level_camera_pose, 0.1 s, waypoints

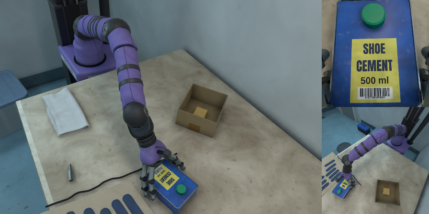R 75 775 431, 42 82 -38, -67 0 -74, 126, tips 18 -74 146, 18 74 147, -18 74 146, -18 -74 147. Camera 801, 6 71 70, 100 -8 0
R519694358542582462433500426126t500500500i500500500m500500500r500500500

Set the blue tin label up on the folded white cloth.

R519693358542582462433500426113t500508500i500490500m500488500
